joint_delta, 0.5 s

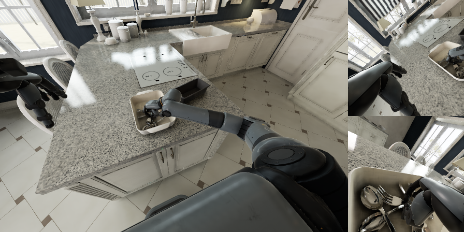R joints 32 46 -45 106 49 -45 13, 600 -73 20, 9 18 -98, 74 65 18, 0, tips 17 38 107, 25 54 109, 6 45 63, -14 42 56. L joints 69 99 -41 143 86 -78 68, 469 199 319, 0 0 -100, -100 0 0, 96, tips 17 13 122, 29 -106 123, 6 -107 125, -18 -107 121. Torso joints 655. Camera 122 -30 556, 60 -25 -76, -38 -92 0

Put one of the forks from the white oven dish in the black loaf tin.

R483543552531707518438500t502502498i500497498m500499503r500500501 L500501500501500500500500
